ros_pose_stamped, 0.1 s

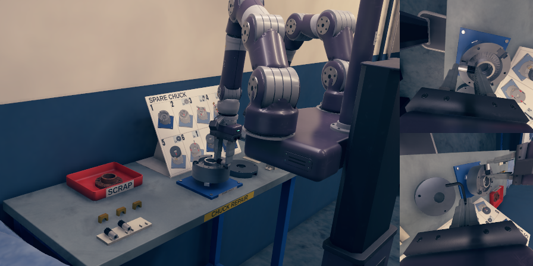R 388 -163 144, -2 71 -71, -1 71 71, 5. L 335 10 114, 0 0 -100, 100 3 0, 38. Base. Camera -486 1050 616, 64 -71 -30, -73 -68 7
right_pose: {position: {x: 0.3885, y: -0.1625, z: 0.1437}, orientation: {x: 0.010, y: -0.924, z: -0.382, w: 0.005}}
right_gripper: {position: 0.0045}
left_pose: {position: {x: 0.3355, y: 0.0104, z: 0.1145}, orientation: {x: -0.697, y: -0.717, z: 0.000, w: 0.001}}
left_gripper: {position: 0.0377}
base: {forward: 0.0000, left: 0.0000, turn_left: 0.000}

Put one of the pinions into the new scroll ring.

right_pose: {position: {x: 0.3884, y: -0.1626, z: 0.1437}, orientation: {x: 0.010, y: -0.924, z: -0.382, w: 0.005}}
right_gripper: {position: 0.0000}
left_pose: {position: {x: 0.3359, y: 0.0105, z: 0.1121}, orientation: {x: -0.697, y: -0.717, z: 0.000, w: 0.001}}
left_gripper: {position: 0.0318}
